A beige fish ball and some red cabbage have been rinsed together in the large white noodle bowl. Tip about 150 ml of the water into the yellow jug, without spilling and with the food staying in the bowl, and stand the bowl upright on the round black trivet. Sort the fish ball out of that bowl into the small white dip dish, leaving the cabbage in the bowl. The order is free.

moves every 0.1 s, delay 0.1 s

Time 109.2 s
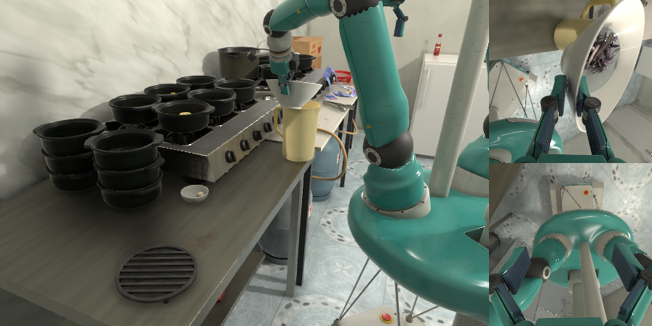C525 R596526511500600500594500534096e659498495 L533565531520584550538446575012e553500439

hold
hold
hold
hold
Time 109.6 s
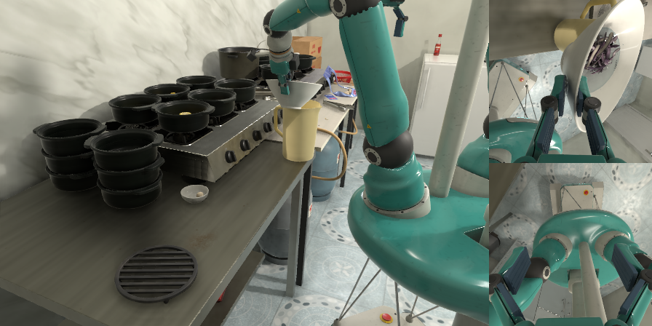C525 R596526511500600500594500534096e659498495 L533565531520584550538446575012e553500439

hold
hold
hold
hold
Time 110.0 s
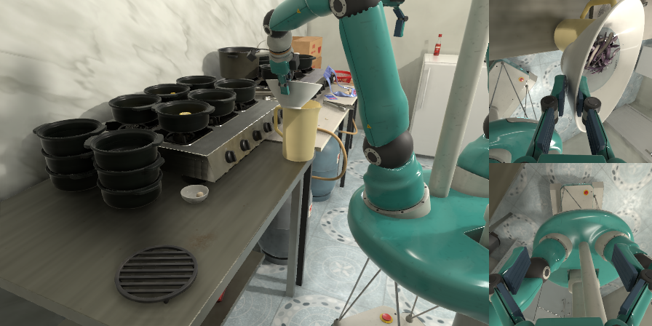C525 R596526511500600500594500534096e659498495 L533565531520584550538446575012e553500439

hold
hold
hold
hold
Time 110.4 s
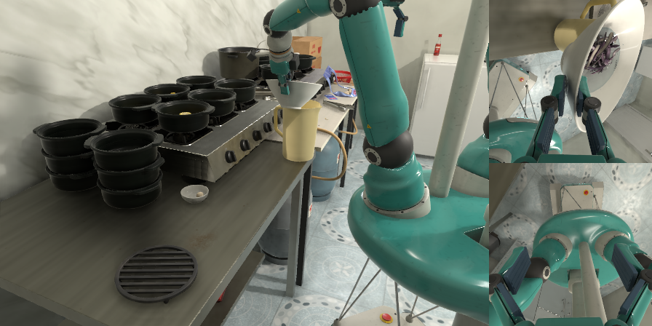C525 R596526511500600500594500534096e659498495 L533565531520584550538446575012e553500439

hold
hold
hold
hold
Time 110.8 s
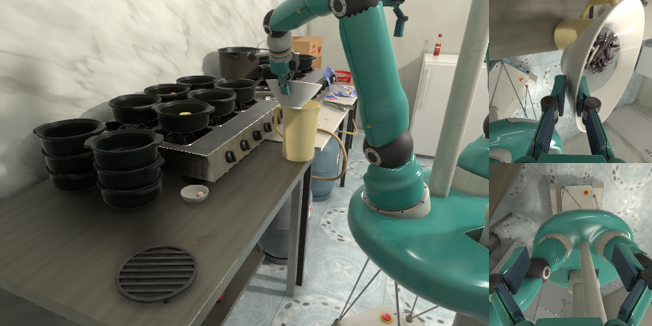C525 R596526511500600500594500534096e659498495 L533565531520584550538446575012e553500439

hold
hold
hold
hold
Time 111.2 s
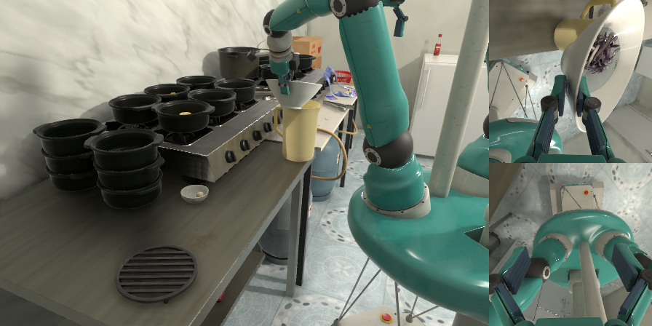C525 R596526511500600500594500534096e659498495 L533565531520584550538446575012e553500439

hold
hold
hold
hold
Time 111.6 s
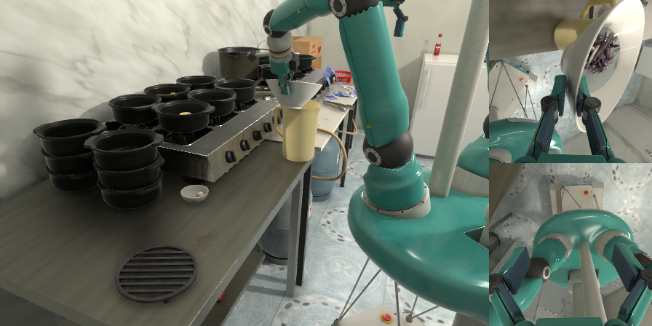C525 R596526511500600500594500534096e659498495 L533565531520584550538446575012e553500439

hold
hold
hold
hold
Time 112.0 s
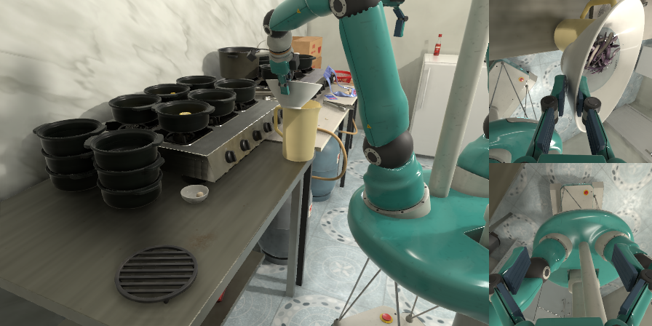C525 R596526511500600500594500534096e659498495 L533565531520584550538446575012e553500439

hold
hold
hold
hold
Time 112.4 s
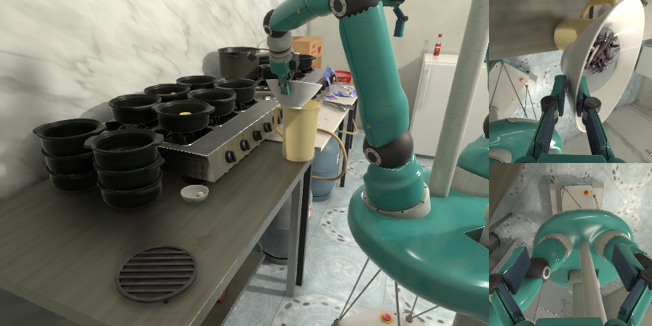C525 R596526511500600500594500534096e659498495 L533565531520584550538446575012e553500439

hold
hold
hold
hold
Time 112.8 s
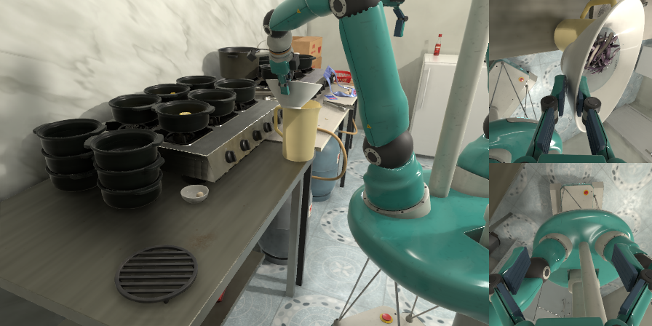C525 R596526511500600500594500534096e659498495 L533565531520584550538446575012e553500439

hold
hold
hold
hold
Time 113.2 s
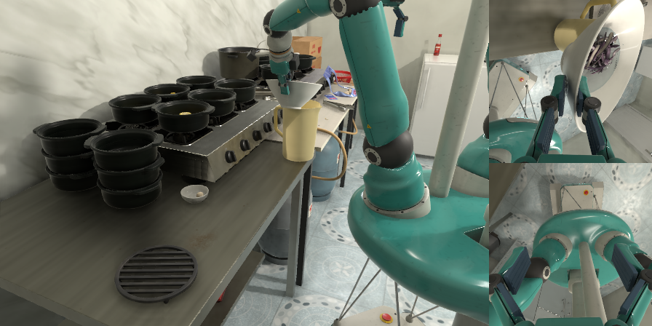C525 R596526511500600500594500534096e659498495 L533565531520584550538446575012e553500439

hold
hold
hold
hold
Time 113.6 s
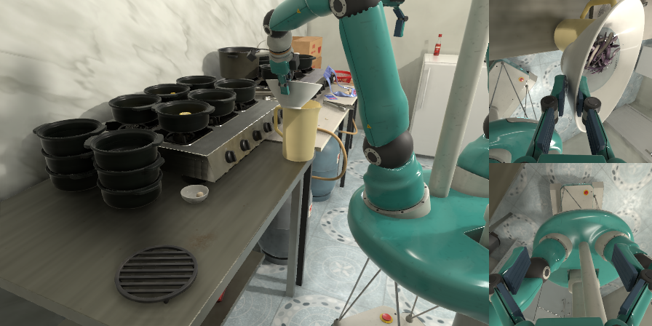C525 R596526511500600500594500534096e659498495 L533565531520584550538446575012e553500439

hold
hold
hold
hold
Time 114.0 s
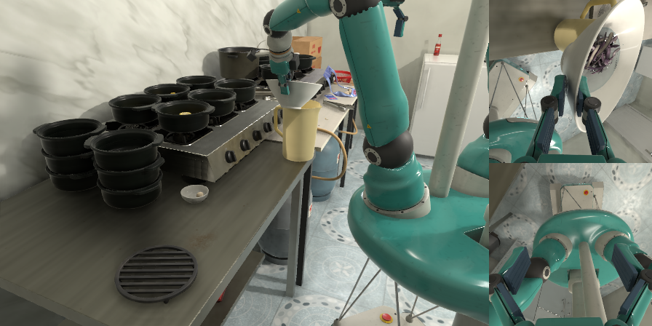C525 R596526511500600500594500534096e659498495 L533565531520584550538446575012e553500439

hold
hold
hold
hold
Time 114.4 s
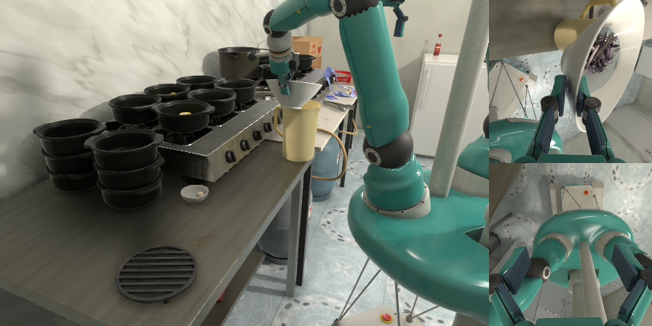C525 R596526511500600500594500534096e659498495 L533565531520584550538446575012e553500439

hold
hold
hold
hold
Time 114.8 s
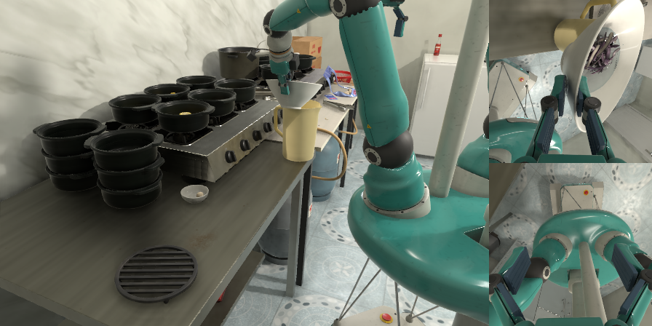C525 R596526511500600500594500534096e659498495 L533565531520584550538446575012e553500439

hold
hold
hold
hold
